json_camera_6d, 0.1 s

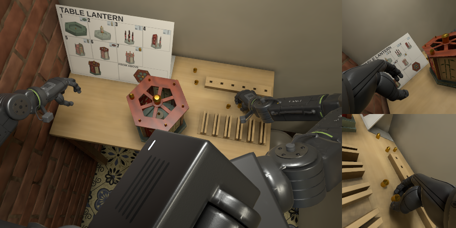R 279 -36 1127, 0 34 94, -33 -89 32, 20, tips 13 23 105, 20 54 106, 5 56 105, -9 34 55, -18 32 50. L -305 -55 875, 27 28 92, -37 92 -17, 30, tips 13 -17 105, 20 -60 106, 5 -60 105, -8 -34 56, -18 -33 50. Base. Camera 1063, 0 -34 -94
{"right": {"position": [0.279, -0.036, 1.127], "rotation": [-0.942, 0.316, -0.111, -0.335, -0.886, 0.320], "gripper": 0.020, "thumb": [0.013, 0.023, 0.105], "index": [0.020, 0.054, 0.106], "middle": [0.005, 0.056, 0.105], "ring": [-0.009, 0.034, 0.055], "little": [-0.018, 0.032, 0.050]}, "left": {"position": [-0.305, -0.055, 0.875], "rotation": [0.891, 0.290, -0.350, -0.365, 0.915, -0.170], "gripper": 0.030, "thumb": [0.013, -0.017, 0.105], "index": [0.020, -0.060, 0.106], "middle": [0.005, -0.060, 0.105], "ring": [-0.008, -0.034, 0.056], "little": [-0.018, -0.033, 0.050]}, "base": [0.000, 0.000, 0.000]}

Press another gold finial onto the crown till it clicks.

{"right": {"position": [0.279, -0.036, 1.127], "rotation": [-0.942, 0.316, -0.111, -0.334, -0.886, 0.320], "gripper": 0.010, "thumb": [0.013, 0.026, 0.105], "index": [0.020, 0.047, 0.106], "middle": [0.005, 0.051, 0.105], "ring": [-0.009, 0.034, 0.055], "little": [-0.018, 0.032, 0.050]}, "left": {"position": [-0.305, -0.055, 0.875], "rotation": [0.891, 0.291, -0.350, -0.365, 0.915, -0.169], "gripper": 0.030, "thumb": [0.013, -0.017, 0.105], "index": [0.020, -0.060, 0.106], "middle": [0.005, -0.061, 0.105], "ring": [-0.008, -0.034, 0.056], "little": [-0.018, -0.033, 0.050]}, "base": [0.000, 0.000, 0.001]}
